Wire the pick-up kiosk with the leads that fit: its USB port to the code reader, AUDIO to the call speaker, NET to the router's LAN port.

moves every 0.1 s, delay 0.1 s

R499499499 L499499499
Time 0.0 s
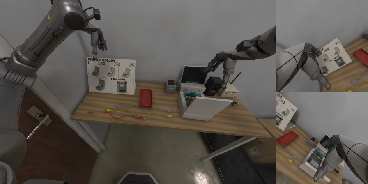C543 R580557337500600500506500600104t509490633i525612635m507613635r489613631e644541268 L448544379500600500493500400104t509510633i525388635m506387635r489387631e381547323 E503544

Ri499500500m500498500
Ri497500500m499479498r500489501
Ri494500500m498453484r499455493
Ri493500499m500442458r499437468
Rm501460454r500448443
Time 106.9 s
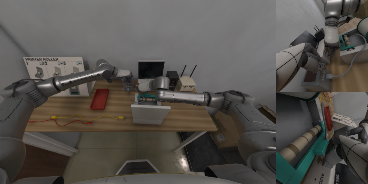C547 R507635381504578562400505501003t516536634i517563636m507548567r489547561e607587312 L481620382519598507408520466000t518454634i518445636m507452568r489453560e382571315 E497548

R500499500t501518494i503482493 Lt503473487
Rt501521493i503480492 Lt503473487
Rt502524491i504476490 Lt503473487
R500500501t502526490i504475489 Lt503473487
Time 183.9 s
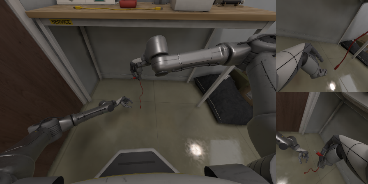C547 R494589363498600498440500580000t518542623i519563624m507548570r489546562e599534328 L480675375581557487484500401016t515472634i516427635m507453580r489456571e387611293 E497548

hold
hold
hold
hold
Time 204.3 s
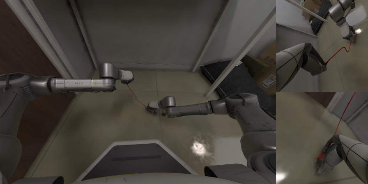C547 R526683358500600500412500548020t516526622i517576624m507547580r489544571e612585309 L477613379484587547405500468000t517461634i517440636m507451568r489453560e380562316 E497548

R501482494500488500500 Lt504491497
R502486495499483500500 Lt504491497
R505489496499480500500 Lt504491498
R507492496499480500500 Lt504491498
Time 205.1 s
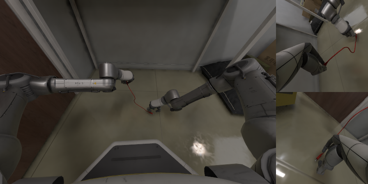C547 R530674355500600502400500501020t516526622i517576624m507547580r489544571e595550330 L477613379484587547405500468000t517461634i517440636m507451568r489453560e379562316 E497548

R509495499499479499500e465482515 L499492497t504491498e499499499
R507494499499481499500e476491510 L500490496t504491497e499493500
R505494499499485499500e487497505 L499491496t504491497
R504494500e501502500 L498491497t504491497
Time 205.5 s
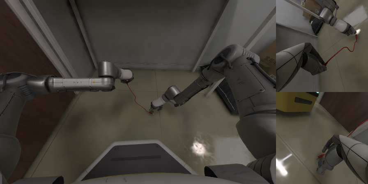C547 R534672354500600501404500474020t516526622i517576624m507547580r489544571e587545334 L476610378484587547405500468000t517461634i517440636m507451568r489453560e378559316 E497548

R503493500499506500500 L498490497t504491498
R502492500500516500500 L499490496t504491498
R501492500500520500500 L499491495t504491497
R501491501500520500500 L498490496t504491497
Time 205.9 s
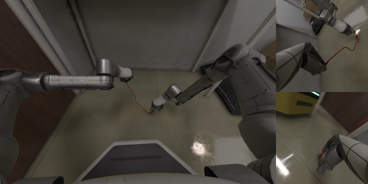C547 R534668355501600501401501484020t516526622i517576624m507547580r489544571e596545330 L476606376484587547405500468000t517461635i517440636m507451568r489453560e377556315 E497548

R501492500500520500500 L498491497t504491497
R500491501501520501500 L498491496t504491498
R500491501501520501500 L498491496t504491498
R501492501501518500500 L499491496t504491497
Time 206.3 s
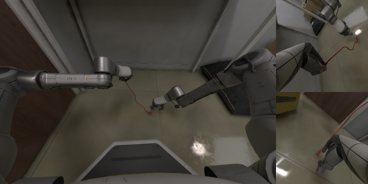C547 R535665355500600500401500514020t516526622i517576624m507547580r489544571e610550322 L475602375484587547405500468000t517461634i517440636m507451568r489453560e376554315 E497548

R501494501500514500500 L499493497t504491497
R500495501500509500500 Lt504491497
R499497501501504500500 L500497499t504491498
R500499500 L500498500t504491498
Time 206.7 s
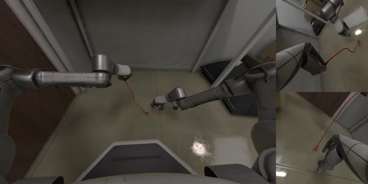C547 R535663355501600500405501532020t516526622i517576624m507547580r489544571e616555316 L474600374484587547405500468000t517461634i517440636m507451568r489453560e376552315 E497548

L500499500t504491497
Lt504491497
R500499500 Lt503491497
Lt503491498
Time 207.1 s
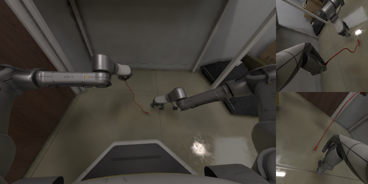C547 R535663355501600501405501532020t516526622i517576624m507547580r489544571e616555316 L475600374484587547405500468000t517461634i517440636m507451568r489453560e376552315 E497548

Ri500501501 Lt503491498
Rt499496505i499507506 Lt503491497
Rt496484511i498520511 Lt503491497
Rt494472511i499527510 Lt503491497
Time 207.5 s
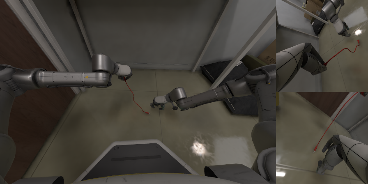C547 R535663355501600501405501532025t515523626i516581628m507547580r489544571e616555316 L475600374484587547405500468000t517461634i517440636m507451568r489453560e376552315 E497548

Rt495472505i501526503 Lt503491497
Rt497482500 Lt503491497
Lt503491497
Rt499496499 Lt503491498
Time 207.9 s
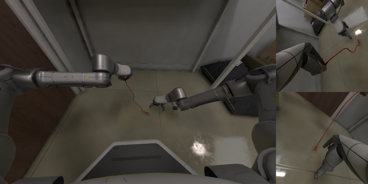C547 R535663355501600501405500532070t509493634i517611634m507547580r489544571e616555316 L475600374484587547405500468000t517461634i517440636m507451568r489453560e376552315 E497548

Ri500501500 Lt503491498
Lt503491498
R500499500500501500500t500502500i499494501 Lt503491497
R498499500500504500500t501506500i500490501 Lt503491497
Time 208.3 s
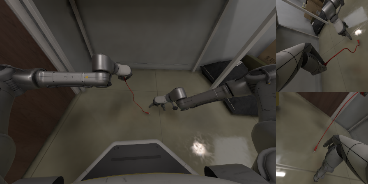C547 R535663355501600501405501532074t509490633i517612634m507547580r489544571e616555316 L475600374484587547405500468000t517461635i517440636m507451568r489453560e376552315 E497548

R497500500501508499500t501508501i500489501 Lt503491497
R495500500501512498500t501509500i500490500
R495500500502515497500t502510500i500490500
R493500500502516497500t502511500i500490500
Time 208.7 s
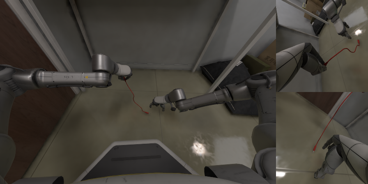C547 R534663356503600501411502545056t510500634i516597636m507547580r489544571e619564311 L475600374484587547405500468000t517461634i517440636m507451568r489453560e376552315 E497548

R493501501502516497500t502510500i500490500
R492501501502516497500t502510500i500489500
R493501501502517497500t502511500i500489500
R492501501502517497500t502511500i500489500
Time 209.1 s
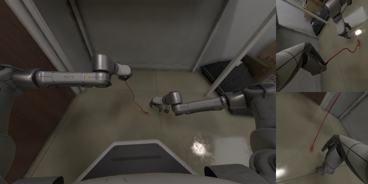C547 R531664356508600501424505565036t513513634i516584636m507547580r489544571e619574308 L475600374484587547405500468000t517461634i517440636m507451568r489453560e376552315 E497548

R492502501503517497500t501509501i500495500
R491502501503516497500t501507501i500494500
R491502501502516497500t501507500
R490503500502516497500t500501499i500493499r500500499
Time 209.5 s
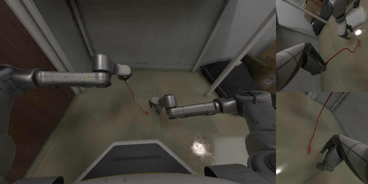C547 R528665356512599502443506582021t514524635i517575636m507547580r489544571e614583308 L475600374484587547405500468000t517461634i517440636m507451568r489453560e376552315 E497548

R490503500502516497500t500501500i499498500r500499500e481518506
R491503500502516496500t500501500i500499500r500500501
R490503501502516496500t500506499i500496499m500500499r500500499
R490504500502516497500t500502500i500501500m500500501r500501500
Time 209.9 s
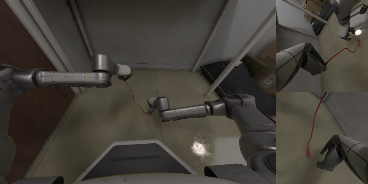C547 R524666357517599500464506593016t515527634i516572636m507547580r489543571e606591311 L475600374484587547405500468000t517461634i517440636m507451568r489453560e376552315 E497548

R490504500502517497500m500500501
R490505500502517496500r500500501
R489505500501516496500e472515506
R489506500501516496500
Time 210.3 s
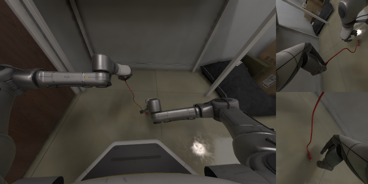C547 R520668357520598498488505599016t515528634i516573636m507547580r489544571e596599312 L475600374484587547405500468000t517461634i517440636m507451568r489453560e376552315 E497548

R489507500502516497500
R489510500502516497500
R489510501502516496500
R491508500501513497500
